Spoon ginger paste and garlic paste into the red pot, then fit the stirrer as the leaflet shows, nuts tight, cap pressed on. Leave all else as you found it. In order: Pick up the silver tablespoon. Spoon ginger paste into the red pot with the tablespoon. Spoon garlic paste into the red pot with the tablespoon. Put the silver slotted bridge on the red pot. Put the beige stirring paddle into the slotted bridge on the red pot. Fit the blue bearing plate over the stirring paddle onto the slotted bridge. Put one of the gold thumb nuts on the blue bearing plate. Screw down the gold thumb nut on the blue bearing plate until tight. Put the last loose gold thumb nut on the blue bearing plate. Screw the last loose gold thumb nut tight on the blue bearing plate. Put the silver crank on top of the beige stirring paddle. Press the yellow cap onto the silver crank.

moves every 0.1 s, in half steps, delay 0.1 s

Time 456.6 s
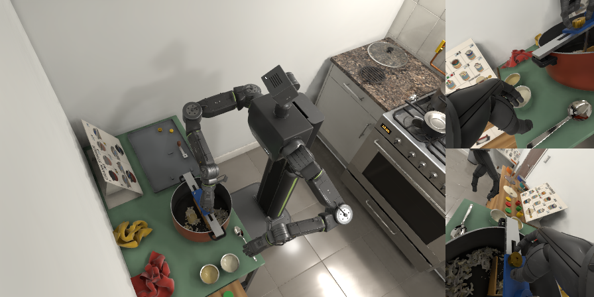C553 R508857426501600500496500400017t504518605i521558606m506537559r492533554l482533548e483792518 L557871387489597521588500548035t513485605i518437605m503437605r490436602l476434592e653830413

Rt498509500i502492499
Rt506511499i496490498
Rt509511499i493489497
Rt509506500i494492498
Rt509505500
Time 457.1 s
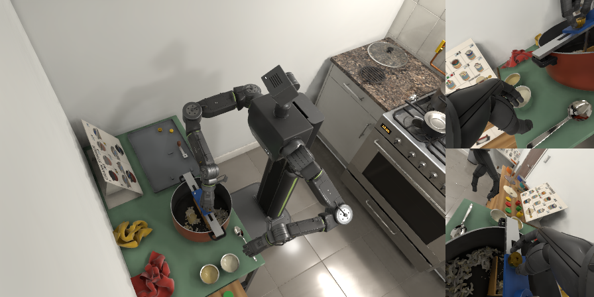C553 R508857426501600500496500400004t500527605i525550606m506537559r492533554l482533548e483793518 L556871387489597521588500548035t513485605i518437605m503437605r490436602l476434592e653830413

Rt509505499i495493497
Rt510506499i495493497
Rt511506498i494493497
Rt511507498i494492497
Rt511508498i494492497
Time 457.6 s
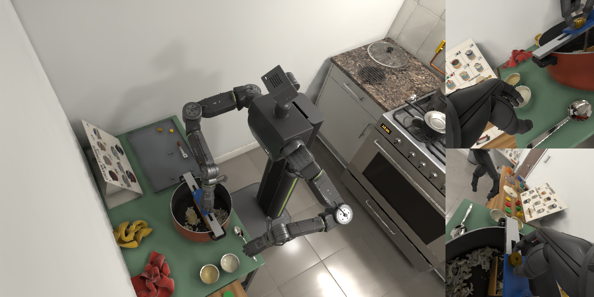C553 R508857426501600500496500400009t504523605i521553606m506537559r492533554l482533548e483793518 L556871387489597521588500548035t513485605i518437605m503437605r490436602l476434592e653830413

Ri495491497
Rt508511497i496490497
Rt504499500i497502500
Rt502496500i498505500
Rt501496500i500505500
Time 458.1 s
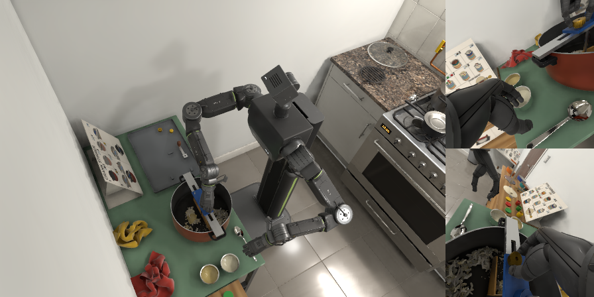C553 R508857427501600500496500400014t511520605i513556606m506537559r492533554l482533548e483793518 L556871387489597521588500548035t513485605i518437605m503437605r490436602l476434592e653830413

Rt497498500i504503500
Rt490501500i510499500
Rt486505500i514495500
Rt487507500i512493500
Rt495508499i505492499
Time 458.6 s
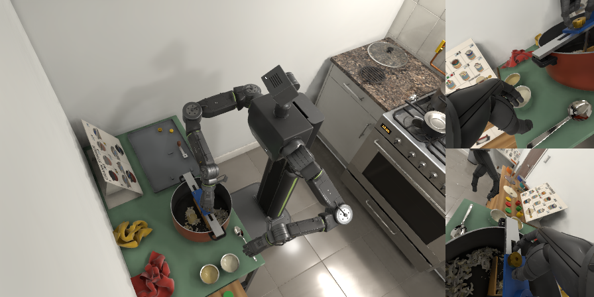C553 R508857426501600500496500400015t500519605i524556606m506537559r492533554l482533548e483792518 L556871387489597521588500548035t513485605i518437605m503437605r490436602l476434592e653830413

Rt503510499i498491498
Rt509512499i494489497
Rt510507500i494491498
Rt509505500
Ri494493498
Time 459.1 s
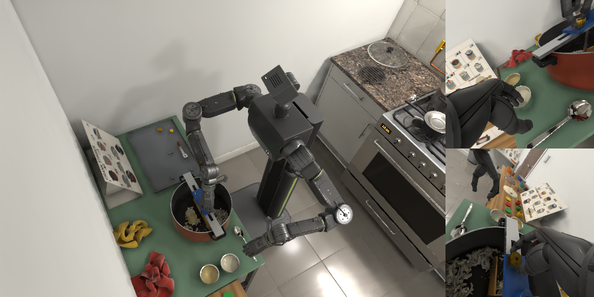C553 R508857426501600500496500400004t500527605i526550606m506537559r492533554l482533548e483793518 L556871387489597521588500548035t513485605i518437605m503437605r490436602l476434592e653830413

Rt509505499i494493497
Rt510506499i493493497
Rt511507498i494492497
Rt511508498i494492497
Rt511509497i495491497
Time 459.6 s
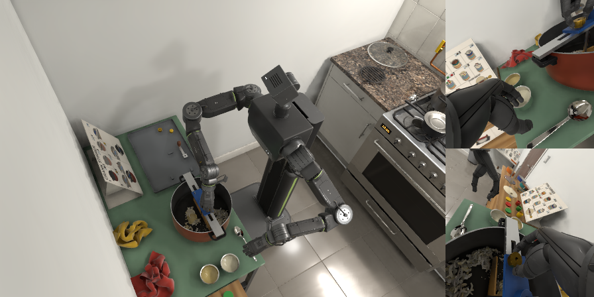C553 R508857426501600500496500400010t505523605i519553606m506537559r492533554l482533548e483792518 L556871387489597521588500548035t513485605i518437605m503437605r490436602l476434592e653830413

Ri496491497
Rt504500500i496501500
Rt502498500i498503500
Rt502496500i499505500
Rt499497499i502504499
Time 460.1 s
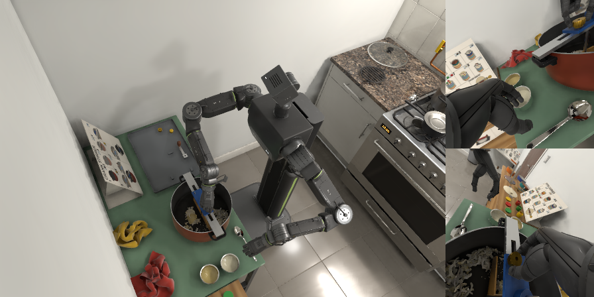C553 R508857427501600500496500400015t511519605i513557606m506537559r492533554l482533548e483793518 L556871387489597521588500548035t513485605i518437605m503437605r490436602l476434592e653830413

Rt493499500i508501500
R499500503t487503500i512497500
Rt486507500i513493500
Rt492508500i508493500
Rt500510500i501492499
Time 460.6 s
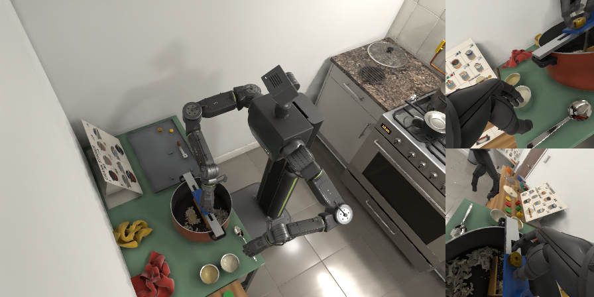C553 R508858426501600500496500400013t498520605i526555606m506537559r492533554l482533548e483793518 L556871387489597521588500548035t513485605i518437605m503437605r490436602l476434592e653830413

Rt507511499i495490498
Rt508511499i493489497
Rt508506500i494491498
Rt509505500
Rt509505499i494492497
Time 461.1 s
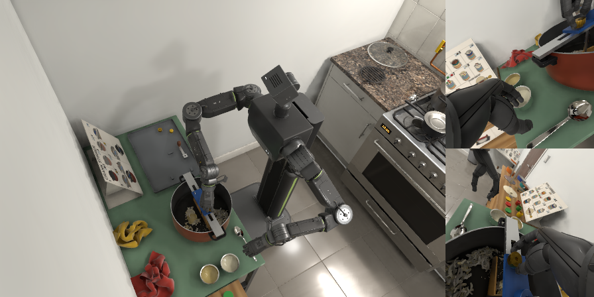C553 R508858426501600500496500400004t500527605i525551606m506537559r492533554l482533548e483793518 L556871387489597521588500548035t513485605i518437605m503437605r490436602l476434592e653830413

Rt510505498i494492496
Rt510506498i493492496
Rt511507498i494492497
Ri494492497
Rt510509497
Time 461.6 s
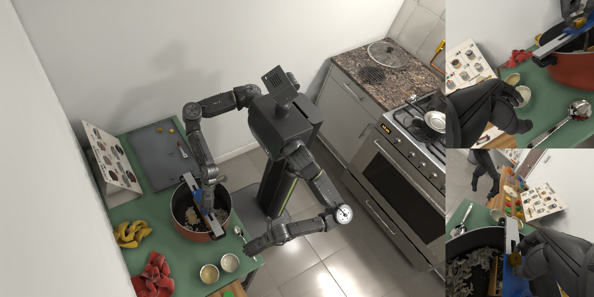C553 R508858426501600500496500400010t506523605i518554606m506537559r492533554l482533548e483793518 L556871387489597521588500548035t513485605i518437605m503437605r490436602l476434592e653830413

Ri497490497
Rt504498500i498502500
Rt502495500i499505500
Rt501496500i501506500
Rt496498500i505503500
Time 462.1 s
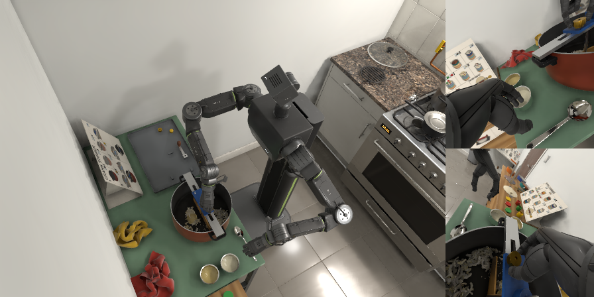C553 R508858427501600500496500400016t512518605i513557606m506537559r492533554l482533548e483793518 L556871387489597521588500548035t513485605i518437605m503437605r490436602l476434592e653830413

Rt489502500i510499500
Rt485506500i513494500
Rt489508500i511493500
Rt496509500i504492500
Rt505510499i497490498
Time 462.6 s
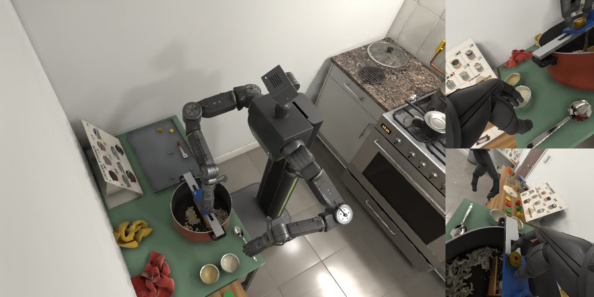C553 R508858426501600500496500400010t497522605i528554606m506537559r492533554l482533548e483793518 L556871387489597521588500548035t513485605i518437605m503437605r490436602l476434592e653830413

Rt508511499i493489497
Rt509506500
Rt508504500i494492498
Rt509504499
Rt509505499i494492497
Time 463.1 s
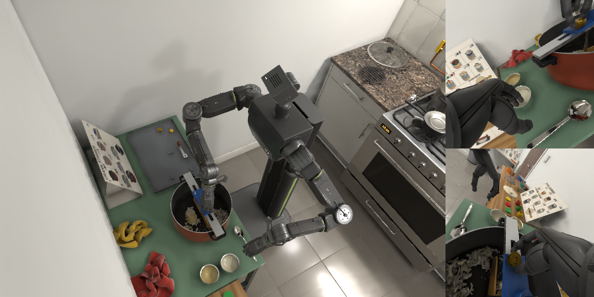C553 R508858426501600500496500400004t501527605i524551606m506537559r492533554l482533548e483793518 L557871387489597521588500548035t513485605i518437605m503437605r490436602l476434592e653830413

Rt510505498i494492496
Rt510506498i494492496
Rt510507498i494492497
Rt510508498i495491497
hold
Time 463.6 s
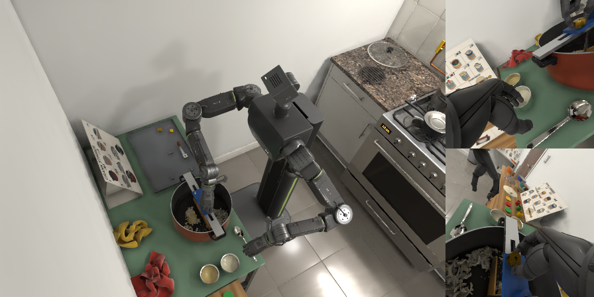C553 R508858426501600500496500400010t508523605i517554606m506537559r492533554l482533548e483793518 L556871387489597521588500548035t513485605i518437605m503437605r490436602l476434592e653830413

Rt504498500i497502500
Rt502496500i498505500
Rt502495500i499506500
Rt498496500i503504500
Rt492500500i509500500
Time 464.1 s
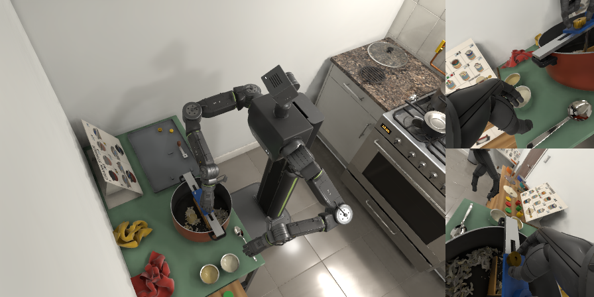C553 R508858427501600500496500400017t512518605i513559606m506537559r492533554l482533548e483793518 L556871387489597521588500548035t513485605i518437605m503437605r490436602l476434592e653830413

Rt486504500i513496500
Rt487507500i513493500
Rt493508500i506492500
Rt502510500i499491499
Rt508512499i494489497
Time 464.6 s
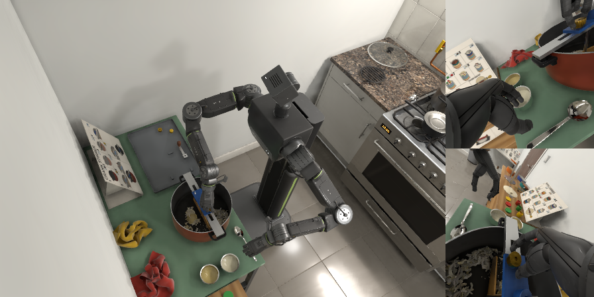C553 R508858426501600500496500400009t497523605i528552606m506537559r492533554l482533548e483793518 L556871387489597521588500548035t513485605i518437605m503437605r490436602l476434592e653830413

Rt508511499i493489497
Rt508505500i494492498
Rt508504499
Rt509504499i494492497
Rt510505498i494492496
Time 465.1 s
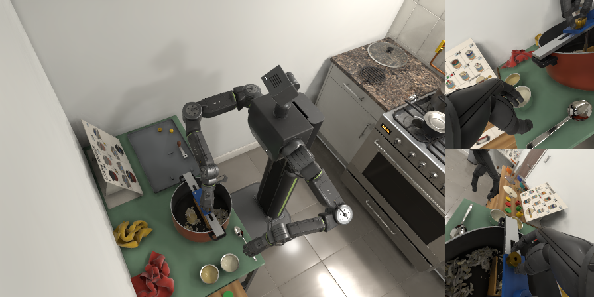C553 R508858426501600500496500400005t501527605i524551606m506537559r492533554l482533548e483793518 L556871387489597521588500548035t513485605i518437605m503437605r490436602l476434592e653830413

Rt510506498i493492496
Rt511507498i494492497
Rt511508498i495492497
Rt510509498i496491498
hold
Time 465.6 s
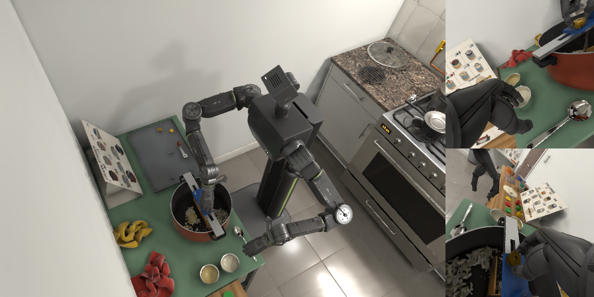C553 R508858427501600500496500400010t508523605i515554606m506537559r492533554l482533548e483793518 L556871387489597521588500548035t513485605i518437605m503437605r490436602l476434592e653830413

Rt504497500i498503500
Rt503494500i500506500
Rt501495500i502505500
Rt495498500i507503500
Rt488503500i511498500
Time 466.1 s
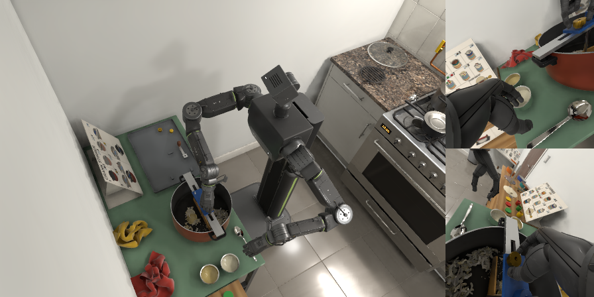C553 R508858426501600500496500400018t512517605i514559606m506537559r492533554l482533548e483793518 L557871387489597521588500548035t513485605i518437605m503437605r490436602l476434592e653830413

Rt485507500i513494500
Rt490508500i509493500
Rt498509500i502492499
Rt506511499i496490498
Rt509511499i493489497
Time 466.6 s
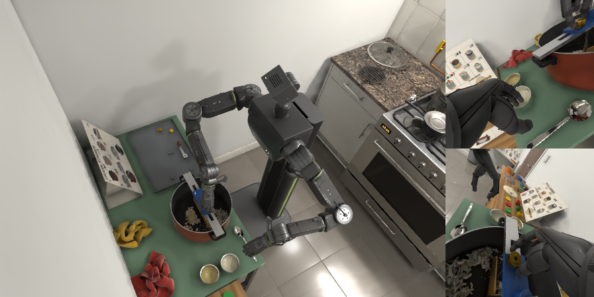C553 R508858426501600500496500400006t498526605i527551606m506537559r492533554l482533548e483793518 L556871387489597521588500548035t513485605i518437605m503437605r490436602l476434592e653830413

Rt509506500i494491498
hold
Rt509504499i495492497
Rt509505499i494492497
Rt510505498i493492496
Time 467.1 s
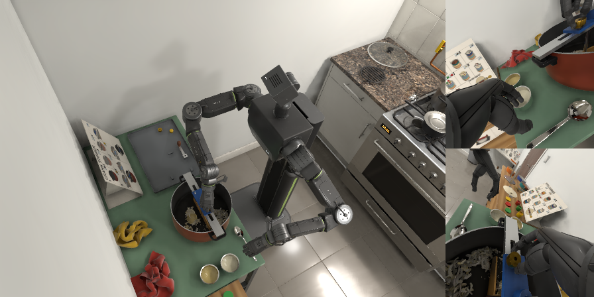C553 R508858426501600500496500400005t502527605i524551606m506537559r492533554l482533548e483793518 L556871387489597521588500548035t513485605i518437605m503437605r490436602l476434592e653830413

Rt510506498i493492497
Rt511507498i494492497
hold
R502498503t509510497i498491497
Rt504499500i497502500
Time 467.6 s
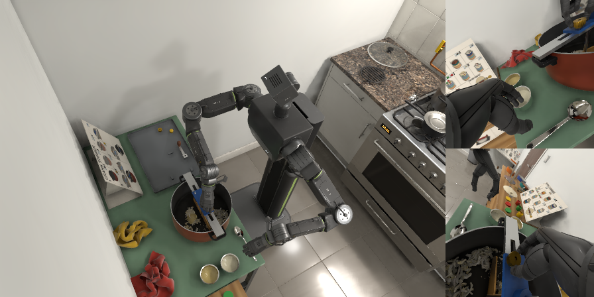C553 R508858427501600500496500400011t509522605i514554606m506537559r492533554l482533548e483793518 L556871387489597521588500548035t513485605i518437605m503437605r490436602l476434592e653830413

Rt503496500i498505500
Rt502495500i500506500
Rt497497500i504504500
Rt491501500i510500500
Rt486505500i513495500
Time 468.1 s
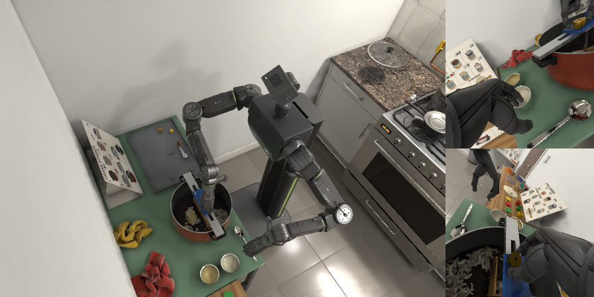C553 R508858426501600500496500400019t510517605i515559606m506537559r492533554l482533548e483793518 L557871387489597521588500548035t513485605i518437605m503437605r490436602l476434592e653830413

Rt488507500i512493500
Rt494508499i505492499
Rt503510499i498491498
Rt508512499i494489497
Rt510507500i494491498
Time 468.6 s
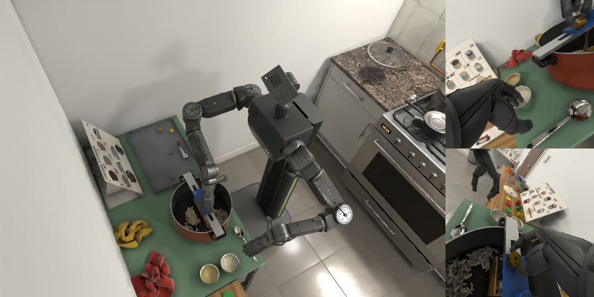C553 R508858426501600500496500400004t499527604i526550605m506537559r492533554l482533548e483793518 L556871387489597521588500548035t513485605i518437605m503437605r490436602l476434592e653830413

hold
Rt509505500i495493498
Rt509505499i494492497
Rt510505499i493493497
Rt510506498i493492497
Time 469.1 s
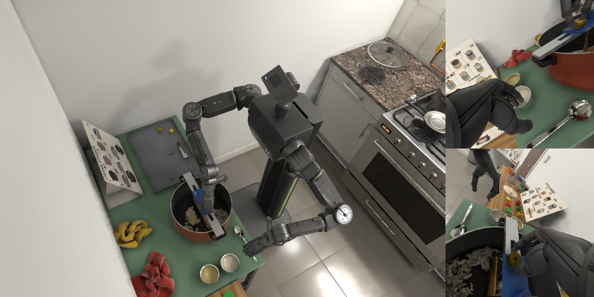C553 R508858426501600500496500400006t502526605i523552606m506537559r492533554l482533548e483793518 L556871387489597521588500548035t513485605i518437605m503437605r490436602l476434592e653830413

Rt511507498i494492497
Ri495491497
Rt509509497i496491497
Rt504499500i496501500
Rt503497500i498504500
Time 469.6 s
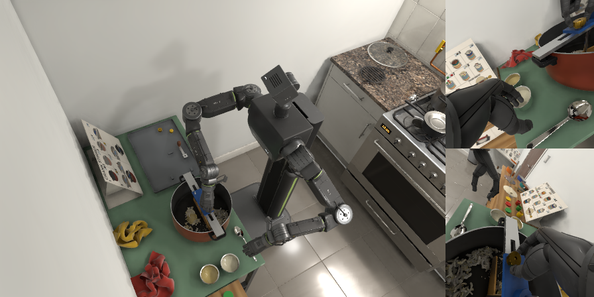C553 R508858427501600500496500400011t510522605i513554606m506537559r492533554l482533548e483793518 L556871387489597521588500548035t513485605i518437605m503437605r490436602l476434592e653830413

Rt502495500i500506500
Rt499496500i502504500
Rt494499500i508502500
Rt487504500i512497500
Rt486507500i513494500
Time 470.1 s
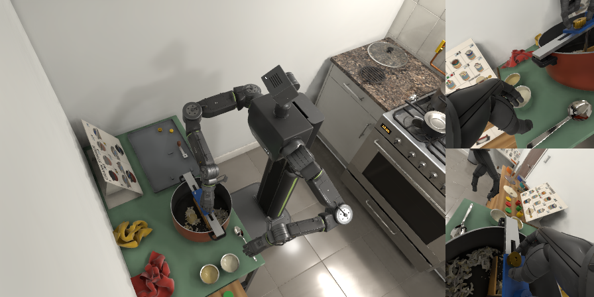C553 R508858426501600500496500400018t508517605i517559606m506537559r492533554l482533548e483793518 L557871387489597521588500548035t513485605i518437605m503437605r490436602l476434592e653830413

Rt491508500i508492500
Rt500509500i501491499
Rt507511499i495489497
Rt509511499i493489497
Rt509505500i494492498
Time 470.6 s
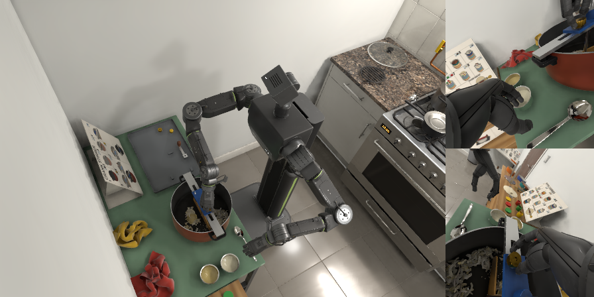C553 R508858426501600500496500400003t499528605i526550606m506537559r492533554l482533548e483793518 L557871387489597521588500548035t513485605i518437605m503437605r490436602l476434592e653830413

Rt509504500
Rt509504499i494492497
Rt510505499i494492497
Rt510506498i493492496
Rt511507498i494492497
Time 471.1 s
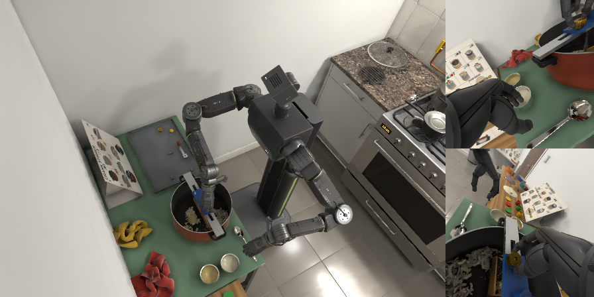C553 R508858426501600500496500400007t503525605i521552606m506537559r492533554l482533548e483793518 L556871387489597521588500548035t513485605i518437605m503437605r490436602l476434592e653830413

Rt511508498i495492497
Ri496491497
Rt509510497
Rt504498500i497502500
Rt503495500i499506500
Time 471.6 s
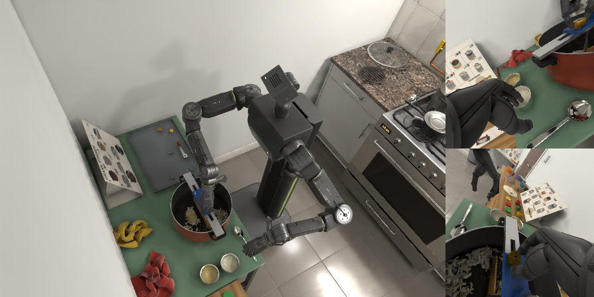C553 R508858427501600500496500400011t510522605i513554606m506537559r492533554l482533548e483793518 L556871387489597521588500548035t513485605i518437605m503437605r490436602l476434592e653830413

Rt502495500
Rt496498500i505503500
Rt490502500i511499500
Rt486506500i514494500
Rt489508500i511493500
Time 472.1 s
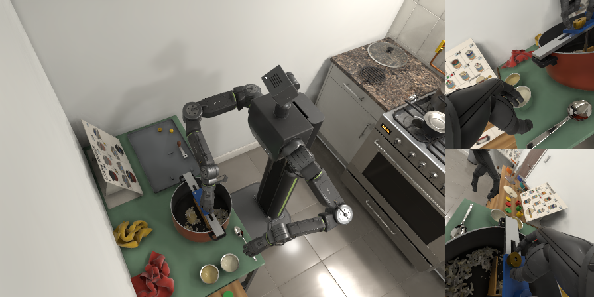C553 R508858426501600500496500400017t505518605i520558606m506537559r492533554l482533548e483793518 L557871387489597521588500548035t513485605i518437605m503437605r490436602l476434592e653830413

Rt496508499i504492499
Rt504510499i497490498
Rt508511499i493489497
Rt509506500i494491498
Ri494492498
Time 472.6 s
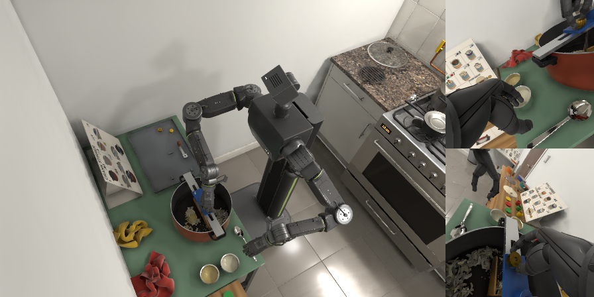C553 R508858426501600500496500400002t500528604i526550606m506537559r492533554l482533548e483793518 L557871387489597521588500548035t513485605i518437605m503437605r490436602l476434592e653830413

Rt509504500i495493498
Rt510505499i494493497
Rt510505498i494492496
Rt511506498i494492497
Rt511507498i494492497
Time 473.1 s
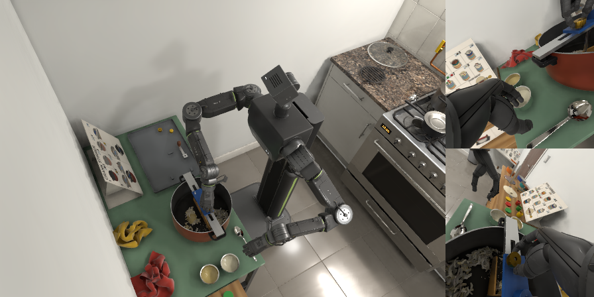C553 R508858426501600500496500400008t504525604i521553606m506537559r492533554l482533548e483793518 L556871387489597521588500548035t513485605i518437605m503437605r490436602l476434592e653830413

Rt510508498i495491497
Rt509509497i496491497
Rt505499500i497502500
Rt503496500i498505500
Rt502496500i500506500
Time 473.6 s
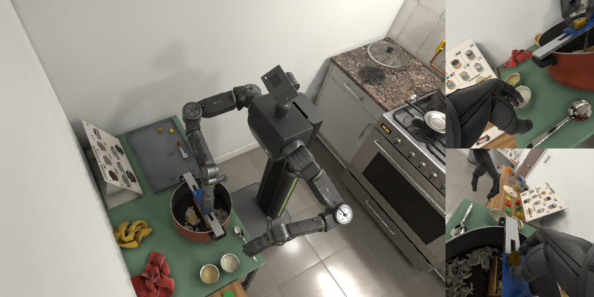C553 R508858427501600500496500400013t511520605i513555606m506537559r492533554l482533548e483793518 L556871387489597521588500548035t513485605i518437605m503437605r490436602l476434592e653830413

Rt498497500i503504500
Rt492500500i509500500
Rt486504500i513496500
Rt486507500i512493500
Rt493508500i507493500
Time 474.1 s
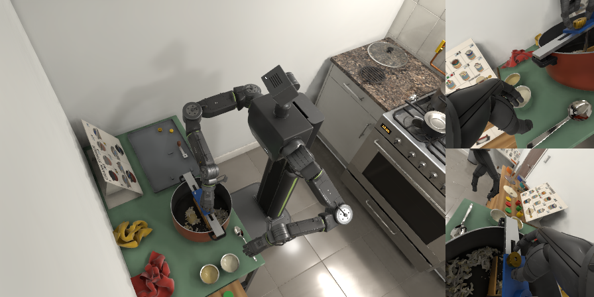C553 R508858426501600500496500400016t502519605i523557606m506537559r492533554l482533548e483793518 L556871387489597521588500548035t513485605i518437605m503437605r490436602l476434592e653830413

Rt501510500i499491499
Rt508512499i494489497
Rt508511499i493489497
Rt509505500i495492498
Rt509504500i495492498
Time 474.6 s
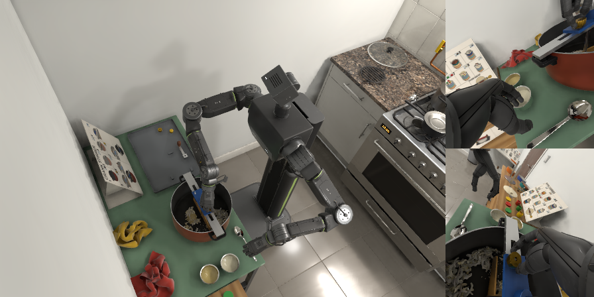C553 R508858426501600500496500400003t500528605i525550606m506537559r492533554l482533548e483793518 L557871387489597521588500548035t513485605i518437605m503437605r490436602l476434592e653830413

Rt509504499i494493497
Rt509505499
R502500503t510506498i494492496
Ri495492497
Rt510507498i495492497
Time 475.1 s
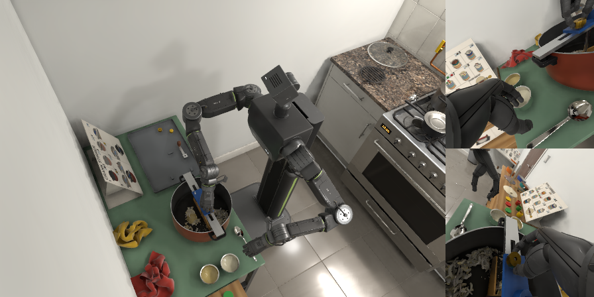C553 R508858426501600500496500400008t505524605i520553606m506537559r492533554l482533548e483793518 L556871387489597521588500548035t513485605i518437605m503437605r490436602l476434592e653830413

Ri496492497
Ri497491497
Rt502497500i498503500
Rt501494500i500506500
Rt499495500i502505500
